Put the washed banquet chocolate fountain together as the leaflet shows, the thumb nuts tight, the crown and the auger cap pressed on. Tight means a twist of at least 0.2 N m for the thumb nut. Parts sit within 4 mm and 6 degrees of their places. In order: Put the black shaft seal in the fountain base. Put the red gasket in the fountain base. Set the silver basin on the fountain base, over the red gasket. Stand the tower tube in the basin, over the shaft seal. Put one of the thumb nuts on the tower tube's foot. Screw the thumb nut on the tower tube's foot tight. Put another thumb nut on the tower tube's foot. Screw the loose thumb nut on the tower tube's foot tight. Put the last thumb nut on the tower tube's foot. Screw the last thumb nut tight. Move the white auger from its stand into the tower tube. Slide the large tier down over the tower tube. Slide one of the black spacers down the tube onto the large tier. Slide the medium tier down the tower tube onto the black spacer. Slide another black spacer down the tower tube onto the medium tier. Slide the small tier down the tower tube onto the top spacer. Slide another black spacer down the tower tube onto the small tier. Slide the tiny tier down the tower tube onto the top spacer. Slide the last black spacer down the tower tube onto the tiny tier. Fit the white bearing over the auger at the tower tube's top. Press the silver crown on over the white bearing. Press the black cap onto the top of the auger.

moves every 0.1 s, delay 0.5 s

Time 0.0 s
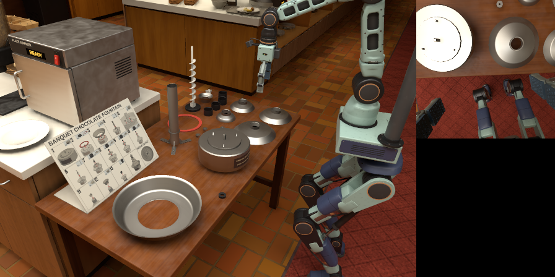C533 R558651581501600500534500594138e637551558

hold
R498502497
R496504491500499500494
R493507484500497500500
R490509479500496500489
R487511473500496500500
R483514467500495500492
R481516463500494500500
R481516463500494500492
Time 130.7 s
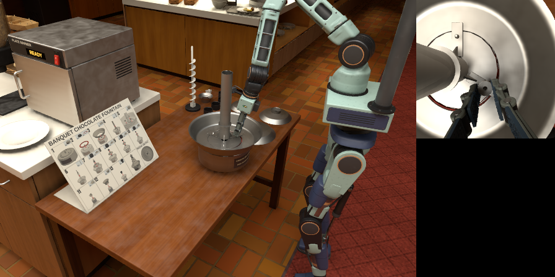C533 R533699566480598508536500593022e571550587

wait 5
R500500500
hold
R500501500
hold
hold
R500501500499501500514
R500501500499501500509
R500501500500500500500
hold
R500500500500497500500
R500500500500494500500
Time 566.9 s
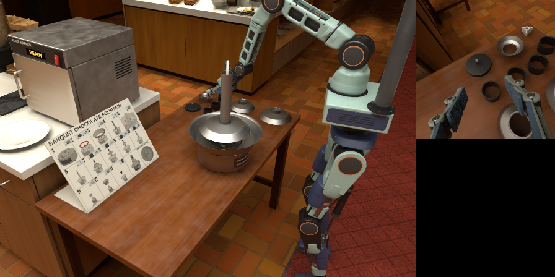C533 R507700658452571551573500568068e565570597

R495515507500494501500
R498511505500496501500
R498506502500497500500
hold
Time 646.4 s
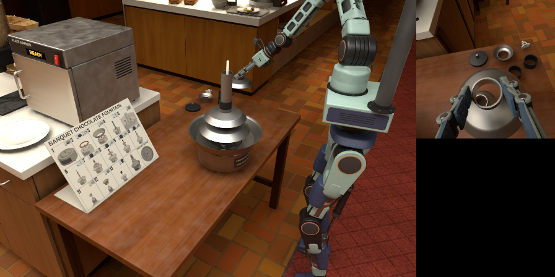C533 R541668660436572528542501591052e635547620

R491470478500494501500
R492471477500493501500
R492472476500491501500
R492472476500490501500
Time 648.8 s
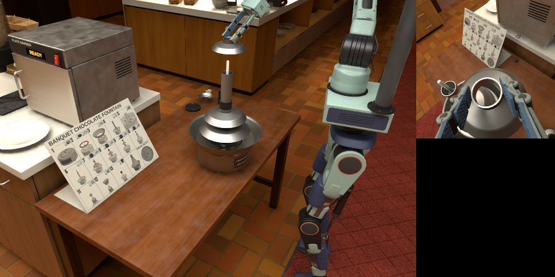C533 R522601592440572466452501588052e651542613

R498500472499500500500
R499500476
R500500481
R499500484
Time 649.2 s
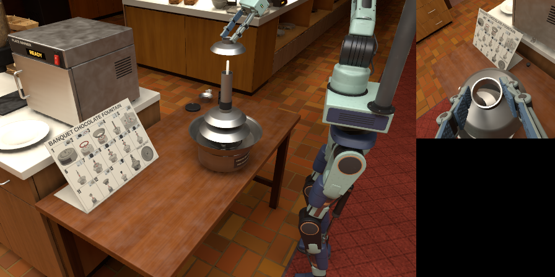C533 R521599579441572463447500585052e649538610

R500500488
R500500492
hold
R500499499
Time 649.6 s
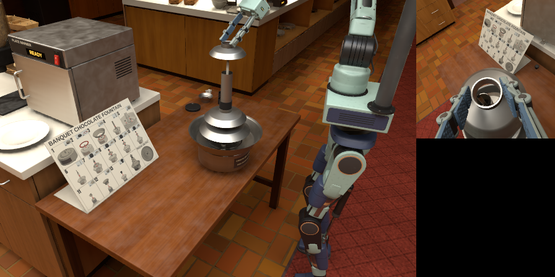C533 R520599567441572462447501585052e646535606

hold
hold
R501501500
R501504499
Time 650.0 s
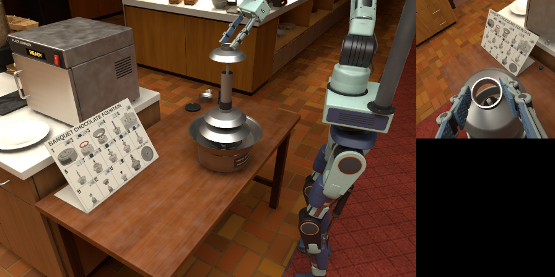C533 R520600562441572462447501585052e645533605

R501506499
R500508499
R500511499
R501513499
R501514500
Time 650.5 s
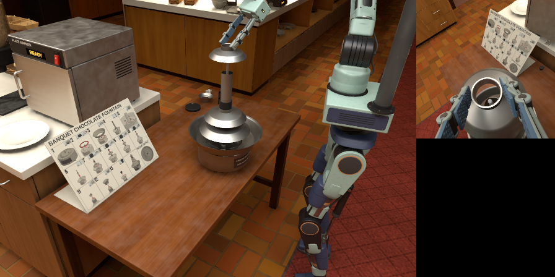C533 R520600562441572462447501585052e645533605

R501515500
R500515500
R500515500
R500515500
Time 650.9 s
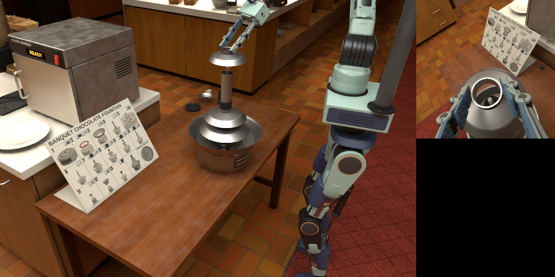C533 R520604562441571462447501585052e644534606

R501514500
R501512500
R501510500
R500508500
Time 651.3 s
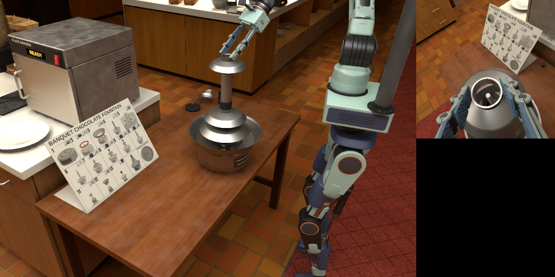C533 R520611562441571462447501585052e642535607

R500505500
hold
hold
hold
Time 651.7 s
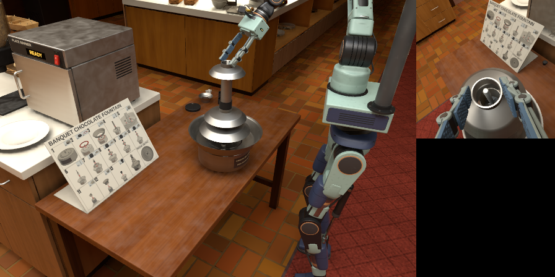C533 R520617561441571462447501585052e640536608

hold
hold
R500500501
R500502501
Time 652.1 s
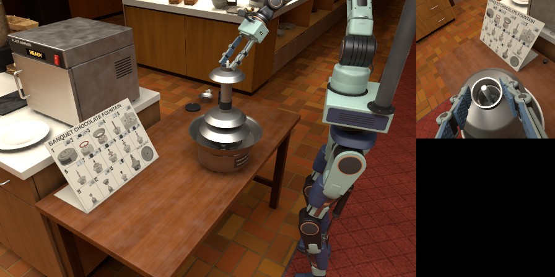C533 R520619561441572462447501585052e639536609

R499503501
R500504501
R500504501
R500504500
R500503500
R500503500
R500504500
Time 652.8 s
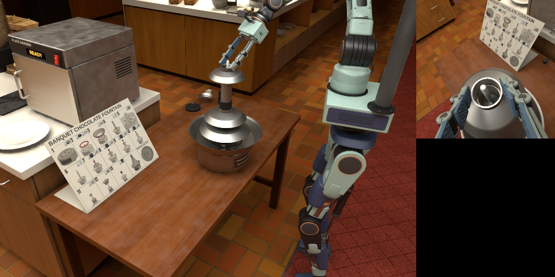C533 R520620562441571462447501585052e639536609

R500504500
R500504500
R500504500
R500504500
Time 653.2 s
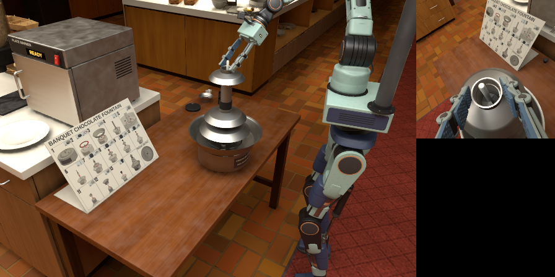C533 R520622562441572462447501585052e638536610

R501504500
R501504500
R500504501
R500504501
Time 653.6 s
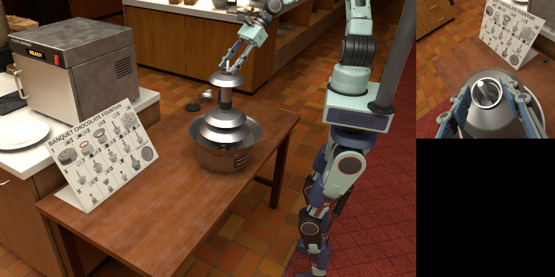C533 R520624562441572462447501585052e637537610

R500503500
R500502500
R500501500
hold
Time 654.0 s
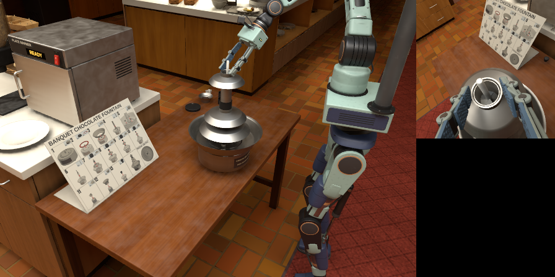C533 R520626562441571462447501585052e636537610

hold
R500501500
R500503500
R500505500
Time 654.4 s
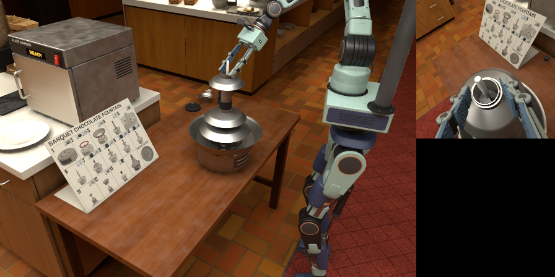C533 R520627562441572462447501585052e636537611

R501505500
R501505500
R500506500
R500506500
R500505500
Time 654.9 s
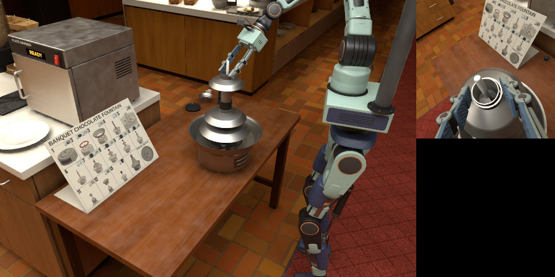C533 R520628562441572462447501585052e635538611

R501505500
R500505500
R500505500
R500505500
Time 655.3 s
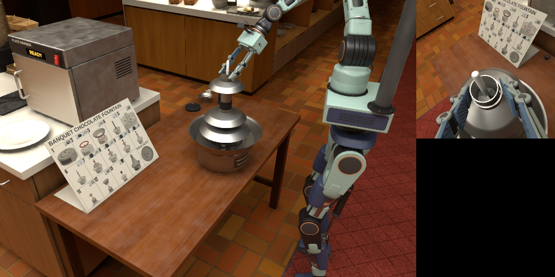C533 R520631562441571462447501585052e634538612

R500505500
R500505500
R500505500
R500505500
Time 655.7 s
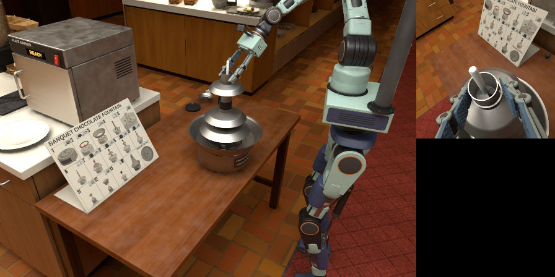C533 R520634562441571462447501585052e632539612

R500505500
R500505500
R500505500
R500505500
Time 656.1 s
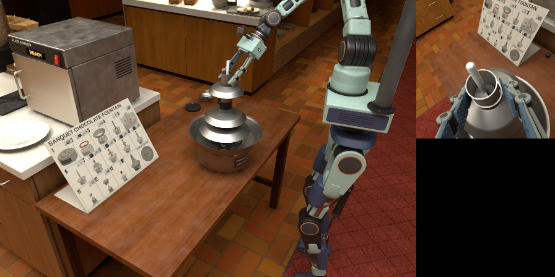C533 R520636562441572462447501585052e631539613

R500505500
R500505500
R500506501
R500506500
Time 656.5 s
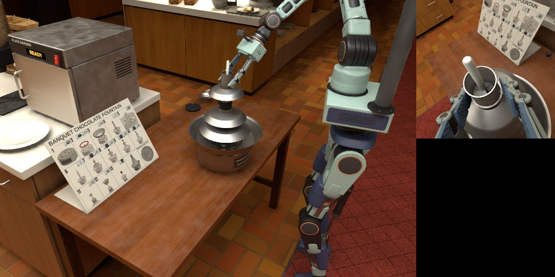C533 R520639562441571462447501585052e629540613

R500505500
R500505500
R500505500
R500506500
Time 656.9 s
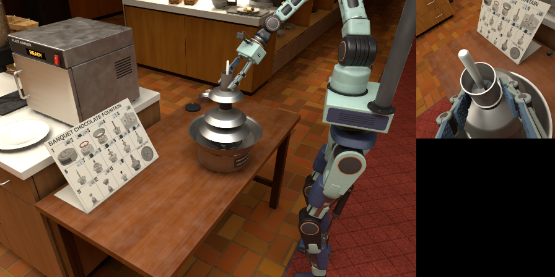C533 R520641562441571462447501585052e628541614

R500506500
R500505500
R500505500
R500505500
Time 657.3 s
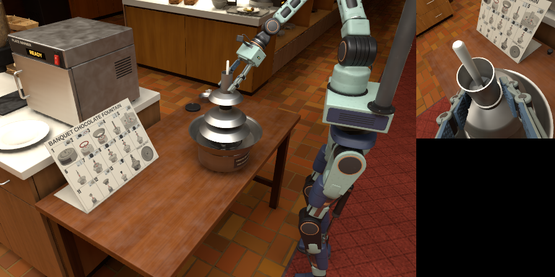C533 R520644562441571462447501585052e626542614

R500505500
R500505500
R500505500
R500504500
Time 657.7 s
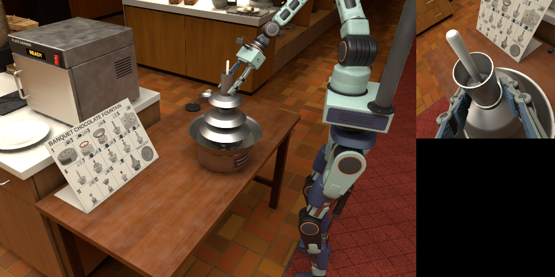C533 R520646562441571462447501585052e624542615

R500503500
R500503500
R500503501
R500502501
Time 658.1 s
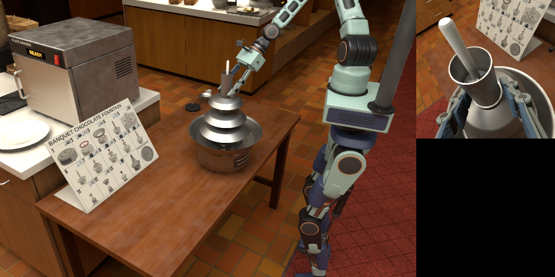C533 R520649562441571462447501585052e623543616

R500501500
R500502500
R500502500
R500504500
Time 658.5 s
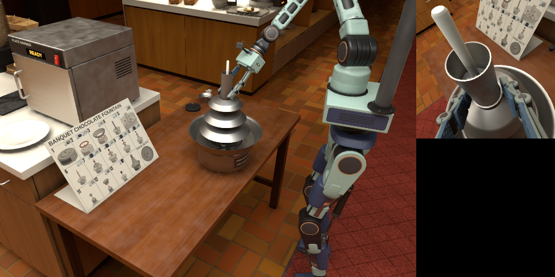C533 R520650562441572462447501585052e622544616

R500500500
hold
hold
hold
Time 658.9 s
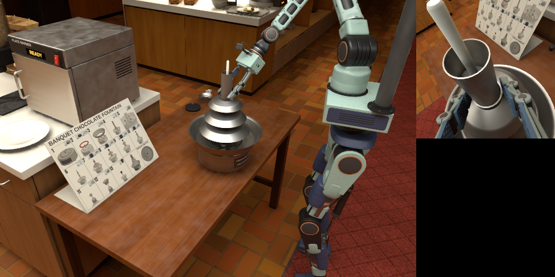C533 R520651562441571462447501585052e621544616

hold
hold
R500500500500500500520
hold
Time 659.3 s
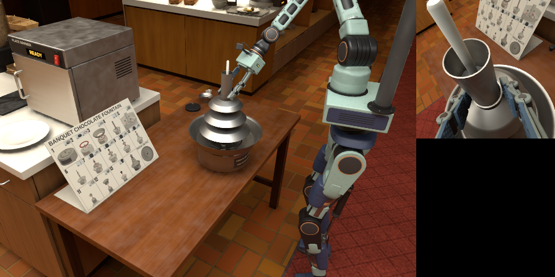C533 R520651562441571462447501585052e621544616

hold
hold
hold
hold
hold
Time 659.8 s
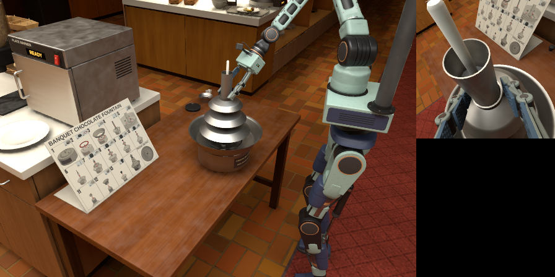C533 R520651562441571462447501585066e621544616

hold
R501499501
R503497502
R506494504
R509491506
R512488508
R514486510
R513487513
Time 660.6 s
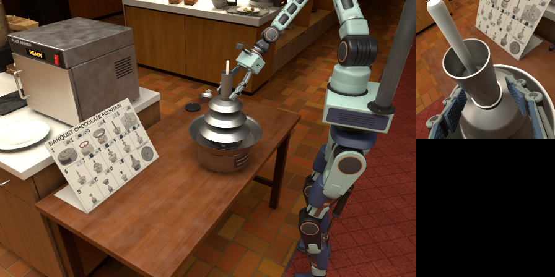C533 R520650562441571462447501585072e623544616

R511488516500501500500
R506489522500504500500
R502492526500506500500
R496497531500508500500
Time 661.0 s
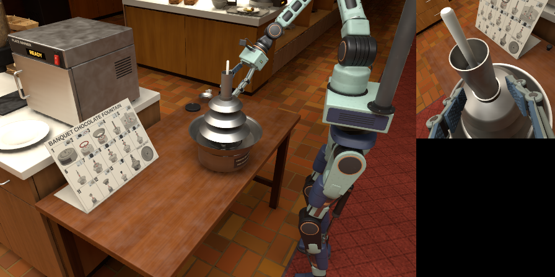C533 R525646565441572462447501585072e633543616

R491501536500510500500
R490505540500512500500
R491508542500513500500
R494512544500515501500
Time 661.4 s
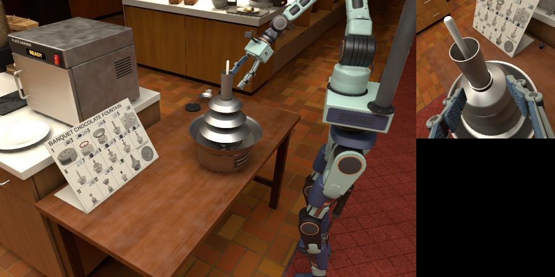C533 R529641573440572465450501587072e643544616

R496516545500516500500
R497518546501516500500
R498519547501517500500
R499519546501517500500
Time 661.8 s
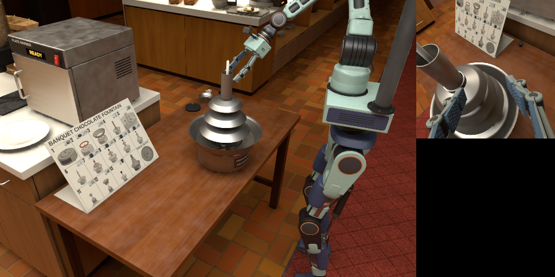C533 R525642589435572475465501593072e643544616

R500519546501517500500
R499520546500517499500
R498519547500517499500
R499520545501517500500
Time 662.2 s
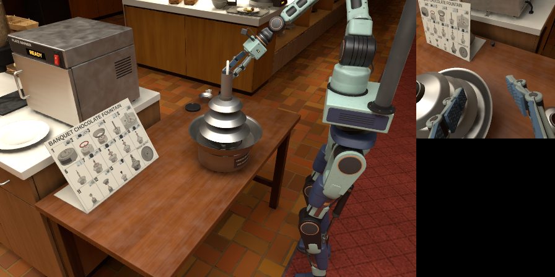C533 R523649609430571490487501599072e639543616

R500521544501517500495
R500523542501516499500
R500524541501515499500
R500525538500513500500
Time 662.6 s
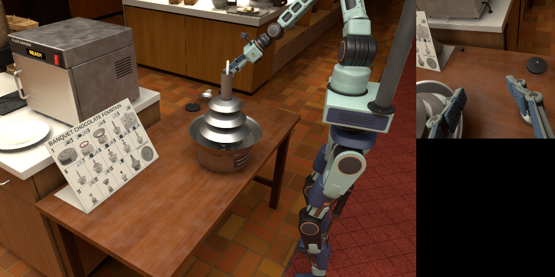C533 R523658629430571507512502599072e630544617

R500527535500512500500
R500528534501512499500
R500529533501511499500
R500528532500510500500
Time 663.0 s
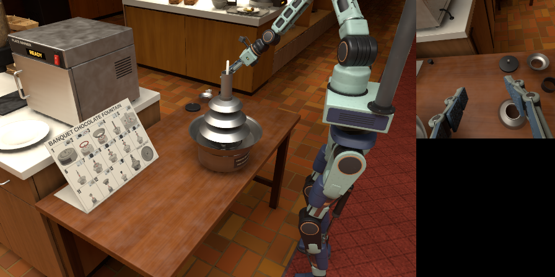C533 R522667648434571524535501594067e619549619

R501528533500511500500
R500529533500511500500
R500529532500511500500
R501529532501511499500e482529505
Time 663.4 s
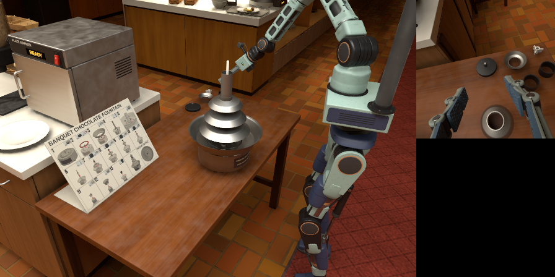C533 R522679664439571535551501586067e610558623

R500529531501510499500
R500529529500509500500
R500529526500509500500
R500528521500507500500
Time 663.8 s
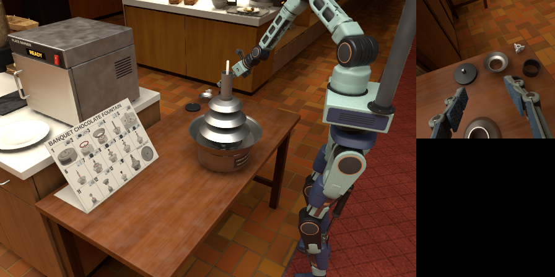C533 R522691679445571544564501577067e603570627

R499526515500505500500
R500522510500504500500
R500518505
R499513501
